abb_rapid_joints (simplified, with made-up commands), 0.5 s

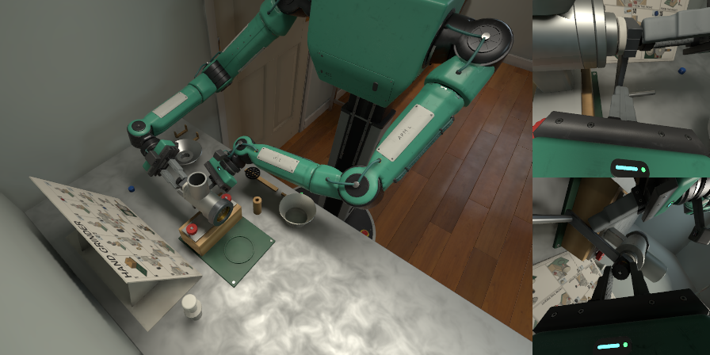R joints 22 37 -19 76 117 -77 138, 610 -260 161, 13 97 -22, -68 25 69, 28. L joints 50 -6 -97 76 -13 -67 -90, 578 -231 86, 84 -27 -47, -31 -95 0, 0. Torso joints 821. Base. Camera 889 285 864, -50 -39 -77, -63 77 2
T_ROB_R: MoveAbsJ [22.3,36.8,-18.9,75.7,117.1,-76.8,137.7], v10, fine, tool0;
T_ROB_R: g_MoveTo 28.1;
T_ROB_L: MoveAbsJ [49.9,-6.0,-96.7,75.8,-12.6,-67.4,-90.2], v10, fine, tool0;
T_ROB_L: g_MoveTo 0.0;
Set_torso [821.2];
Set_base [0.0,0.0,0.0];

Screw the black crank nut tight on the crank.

T_ROB_R: MoveAbsJ [22.3,37.6,-19.8,76.1,118.4,-75.9,148.1], v10, fine, tool0;
T_ROB_R: g_MoveTo 43.1;
T_ROB_L: MoveAbsJ [50.0,-6.0,-96.7,75.7,-12.7,-67.3,-90.2], v10, fine, tool0;
